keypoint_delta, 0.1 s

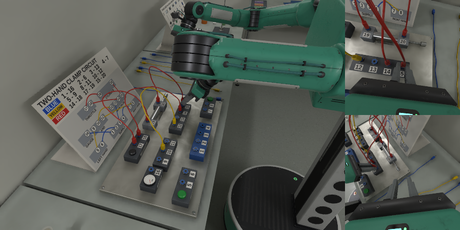R 12 486 1008, -40 80 -44, -74 0 67, 26. L 48 608 813, -57 81 17, 29 0 96, 12. Base. Camera 684, 0 65 76, 100 1 0

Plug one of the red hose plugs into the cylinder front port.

R500500500 L500507500497500489504500511 B500500500
